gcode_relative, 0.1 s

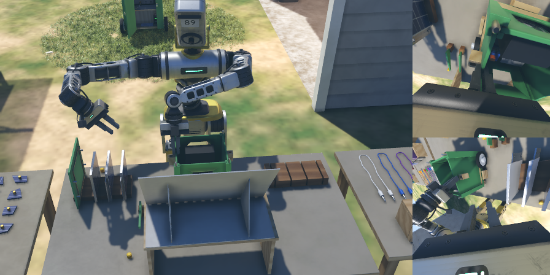R 439 -339 331, -5 64 -77, 7 -76 -64, 24. L 478 -104 230, 34 0 -94, 1 100 0, 5. Base. Camera 1847 -116 1334, -79 8 -61, 10 100 0

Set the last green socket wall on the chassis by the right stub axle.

T2 G91 G1 X0.6 Y0.7 Z-0.3 A0.2 B0.3 C0.1 S19.4
